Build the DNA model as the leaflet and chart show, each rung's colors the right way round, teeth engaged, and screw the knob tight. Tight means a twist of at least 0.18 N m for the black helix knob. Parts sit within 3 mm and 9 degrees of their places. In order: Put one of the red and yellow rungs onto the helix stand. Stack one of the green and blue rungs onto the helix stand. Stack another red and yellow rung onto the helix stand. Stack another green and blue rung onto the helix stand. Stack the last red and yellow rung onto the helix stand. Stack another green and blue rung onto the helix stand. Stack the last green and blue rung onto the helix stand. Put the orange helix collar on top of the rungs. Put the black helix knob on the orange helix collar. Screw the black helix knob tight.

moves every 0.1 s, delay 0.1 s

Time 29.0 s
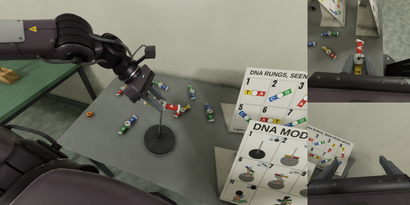C547 R701540262507520598590456502110e615533170 L508576317565574483475500403027e394515288 E526547

L499497500
hold
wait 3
L498502499
L498505499
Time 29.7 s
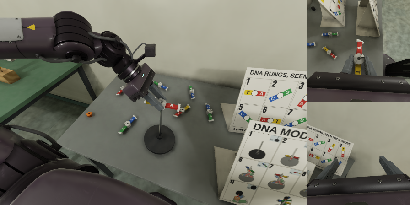C547 R701540262507520598590456502110e615533170 L508575317565574483475500403027e394515288 E526547

L499507499
L499506499
L498505500
L498505500
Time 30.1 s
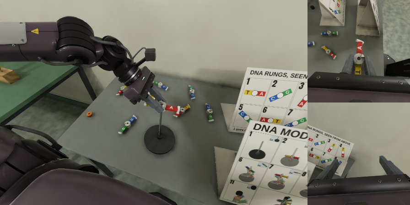C547 R701541262507520598590456502110e615533170 L508577317565574483475500403027e394515289 E526547

L499506500
L498500500
hold
hold
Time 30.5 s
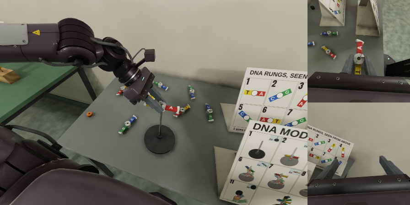C547 R701541263507520598590456502110e615533170 L508578317565574483475500403027e394515289 E526547

hold
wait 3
L499502499
L499504499
L499507499
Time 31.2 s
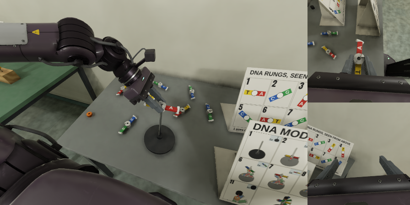C547 R701541263507520598590456502110e615533170 L508578317565574483475500403027e394515289 E526547

L499509499
L499500500
hold
hold
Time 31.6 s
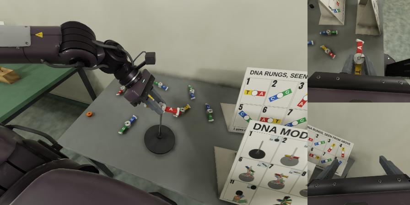C547 R701541263507520598590456502110e615533170 L508579317565574483475499403027e394515289 E526547

hold
L499498500
hold
hold
L498499499
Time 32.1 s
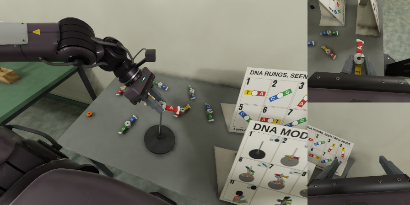C547 R701540262507520598590456502110e615533170 L508578317565574483475500403027e394515289 E526547

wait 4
L498500499500500500490
hold
hold
hold
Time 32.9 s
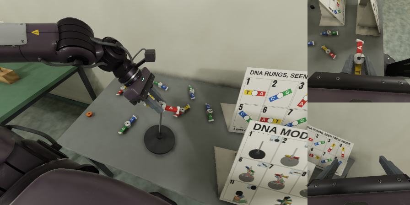C547 R701541262507520598590456502110e614533170 L508578317565574483475500403027e394515289 E526547

L498500499
L498501499
L498502499
L498502500
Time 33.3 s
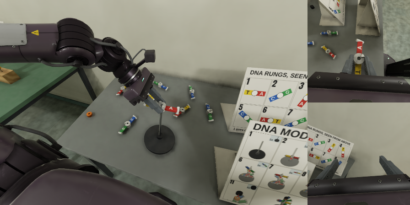C547 R701541262507520598590456502110e614533170 L508578316565574483475500403027e394515289 E526547

L498503500
L498504500
L498505499
L498505499
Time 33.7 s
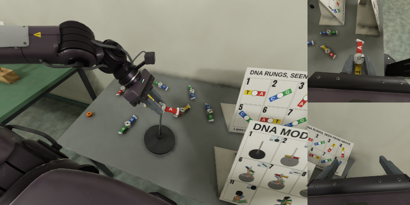C547 R701541262507520598590456502110e614533170 L508580317565574483475500403027e394515289 E526547

L498505499
L498505500
L498505500
L498505500
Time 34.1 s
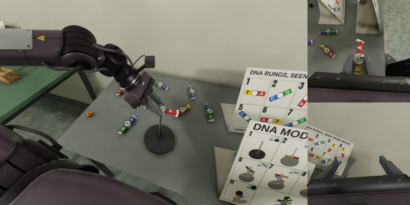C547 R701541262507520598590456502110e614533170 L508582316565574483475500403027e394516290 E526547

L498505499
L498505499
L498505499
L498505499
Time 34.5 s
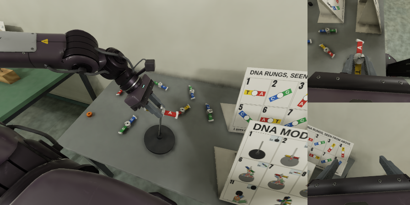C547 R701541262507520598590456502110e614533170 L508584317565574483475500403027e394516291 E526547

L498505499
L498506500
L498505500
L498505500
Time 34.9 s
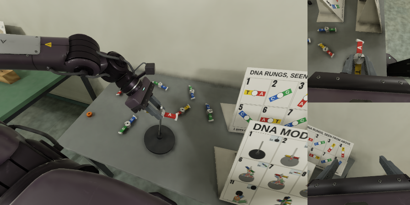C547 R701541262507520598590456502110e614533170 L508587316565574483475500403027e395516292 E526547

L498505499
L498505499
L498505499
L498505499
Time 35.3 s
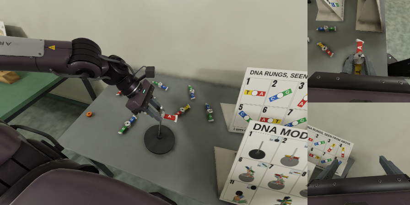C547 R701541262507520598590456502110e614533170 L508589316565574483475500403027e395516292 E526547

L498505499
L498505500
L498505500
L499505499
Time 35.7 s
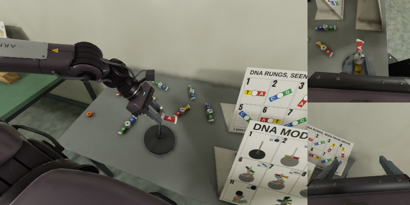C547 R701541262507520598590456502110e614533170 L508592316565574483475500403027e396517293 E526547

L499505499
L498505500
L498505500
L499505499
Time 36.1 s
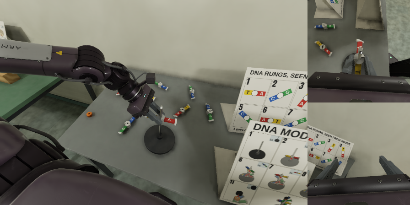C547 R701540262507520598590456502110e614533170 L508594316565574483475500403027e396517295 E526547

L499505499
L499505499
L498505500
L498505500
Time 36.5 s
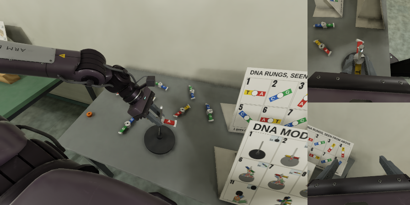C547 R701540262507520598590456502110e614533170 L508597316565574483475500403027e397517296 E526547

L499505500
L499505499
L498505499
L498505499
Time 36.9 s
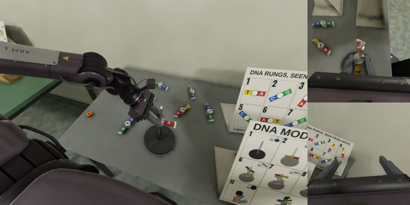C547 R701541262507520598590456502110e614533170 L508599316565574483475500403027e398517297 E526547

L498505500
L498505500
L499505499
L499505499
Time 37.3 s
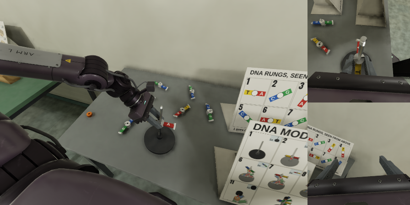C547 R701541262507520598590456502110e614533170 L508602316565574483475500403027e398518298 E526547

L498504500
L498505500
L498505499
L499505499
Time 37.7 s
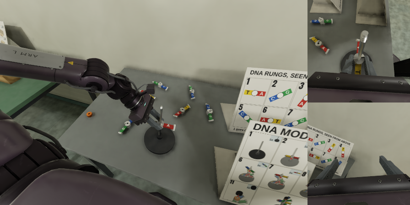C547 R701541262507520598590456502110e614533170 L508604316565574483475500403027e399518299 E526547

L498505499
L498505500
L498505500
L498505500
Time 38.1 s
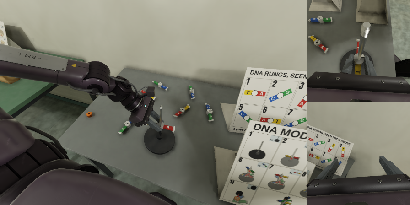C547 R701541262507520598590456502110e614533170 L508607316565574483475500403027e399519300 E526547

L498505500
L498505500
L498505499
L498505499
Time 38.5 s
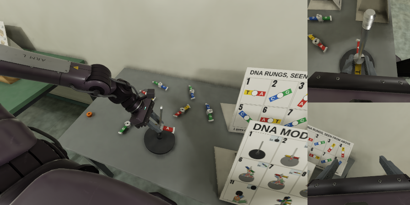C547 R701541262507520598590456502110e614533170 L508609317565574483475500403027e400520302 E526547

L498505499
L498505500
L498505500
L498505499
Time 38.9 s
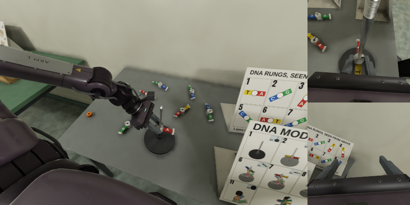C547 R701541262507520598590456502110e614533170 L508612316565574483475500403027e401520303 E526547

L498505499
L498505499
L498505500
L498505500
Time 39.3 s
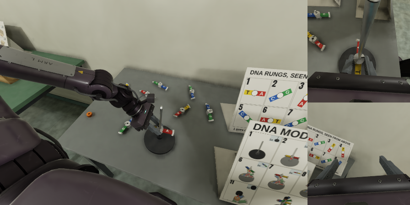C547 R701541262507520598590456502110e614533170 L508614316565574483475500403027e402521304 E526547

L499505500
L499505499
L498505500
L498505500
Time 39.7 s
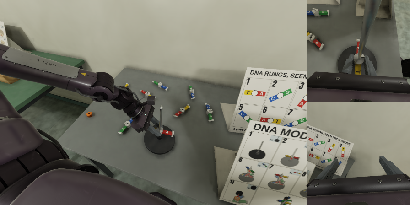C547 R701540262507520598590456502110e614533170 L508617316565574483475500403027e403521306 E526547

L498505499
L498505499
L498505500
L498505500
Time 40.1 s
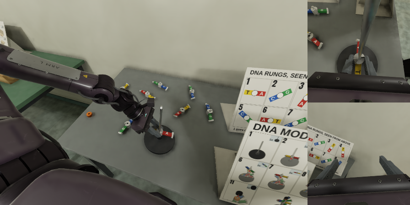C547 R701541262507520598590456502110e614533170 L508619316565574483475500403027e404522307 E526547

L498504499
hold
hold
hold
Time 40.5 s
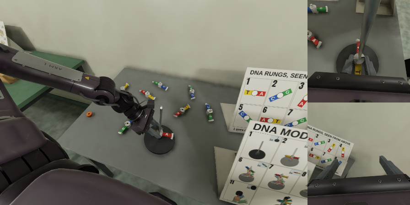C547 R701541262507520598590456502110e614533170 L508621316565574483475500403027e404523308 E526547

L498501500
L498502500
L498502500
L498502500
L498502500
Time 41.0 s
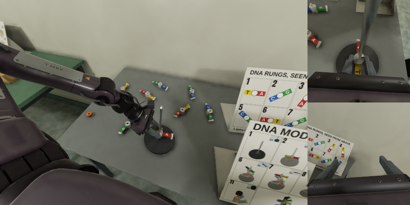C547 R701541262507520598590456502110e614533170 L508622316565574483475500403027e405523309 E526547

L498502499
L498502499
hold
L498501500
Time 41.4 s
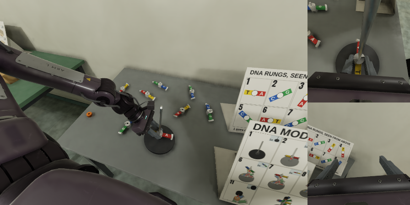C547 R701541262507520598590456502110e614533170 L508623316565574483475500403027e405523309 E526547

hold
L498502500
hold
L499500500
hold
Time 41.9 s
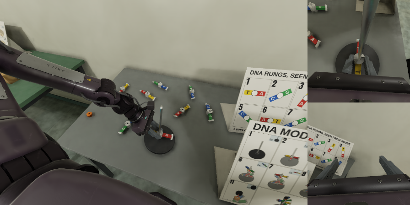C547 R701541262507520598590456502110e614533170 L508623317565574483475500403027e405524310 E526547

hold
hold
hold
hold
L498499499500500500533
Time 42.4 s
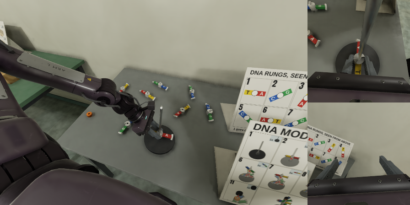C547 R701540262507520598590456502110e614533170 L508623316565574483475500403027e405523310 E526547

hold
hold
hold
L499499500
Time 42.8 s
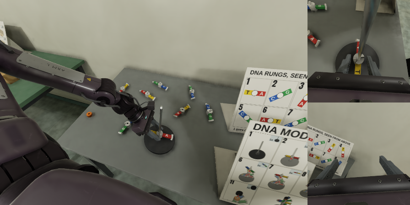C547 R701541262507520598590456502110e614533170 L508623316565574483475500403048e405523309 E526547

hold
L497498500
L491492501
L484485503
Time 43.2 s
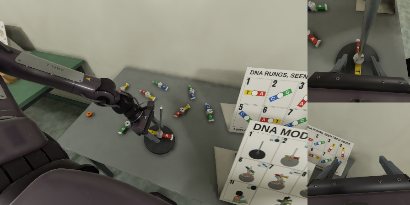C547 R701541262507520598590456502110e614533170 L507622316565574483475499403060e405523309 E526547

L477478507
L472475510500498500500
L470475515500496500500e483489467
L471476519500493500500e490483469
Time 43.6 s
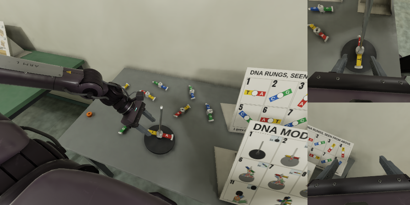C547 R701540262507520598590456502110e615533170 L497613320565574484477500403060e396522298 E526547

L473477524500489500500
L478478526500486500500
L484480528500485500500
L490482530500484500500
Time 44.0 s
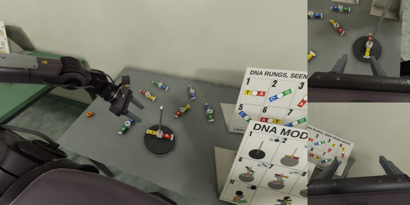C547 R701541262507520598590456502110e615533170 L487603331567574496494500400060e392516284 E526547

L495485532500483500500
L499488533500483500500
L502491532500484500500
L504493530500484500500
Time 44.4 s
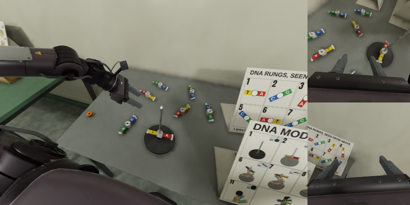C547 R701541262507520598590456502110e615533170 L486597345566574513519499402060e391516283 E526547

L505495525500486500500
L505496519500489500500
L503497515501492500500
L502498510501494500500
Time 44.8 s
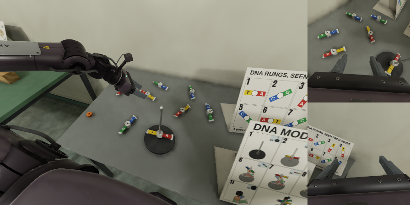C547 R701541262507520598590456502110e615533170 L488595356562575525538499407060e392518288 E526547

hold
hold
hold
R498496499 L499497499e502495501
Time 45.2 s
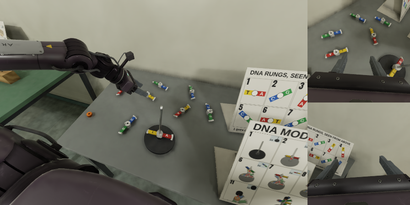C547 R701541262507520598590456502110e615533170 L489595358561574528541500409060e392519289 E526547

R498489499e501491501 L499490500e502488501
R498481499e501483501 L499482499e501483501
R498475499e501479502 L498476499e500479500
R498474499e501478502 L498475499e500478500
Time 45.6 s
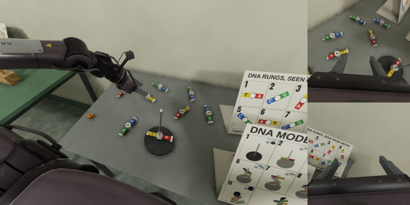C547 R701540262507520598590456502110e614534170 L489594358561574528541500409060e393519289 E526547

R498476499e501478502 L498476500e501478500
R498480500e501481501 L499480500e501481501
R499481500e501483501 L499482500e500483501
R499481500e501483501 L498482499e500482501
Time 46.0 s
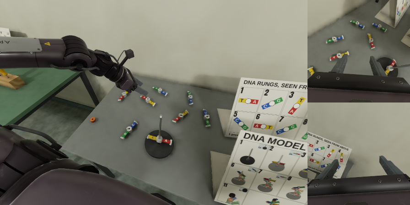C547 R701539262507520598590456502110e614533170 L489593358561574527541500409060e393518289 E526547

R498485499e501483500 L498485499e500482503
Re501489500 Le501489504
hold
hold
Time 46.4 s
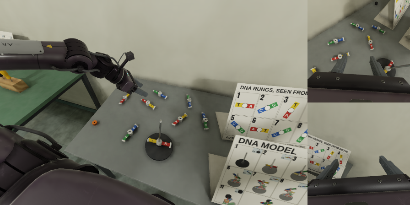C547 R701541262507520598590456502110e615533170 L489595358561574528541500409060e393518289 E526547

hold
hold
B501500500
R498498499 B508500500
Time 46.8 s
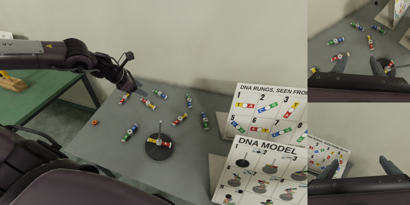C547 R701541262507520598590456502110e615533170 L489595358561574528541500409060e393518289 E526547

B520500500
B532500500
B538500500
B535500500
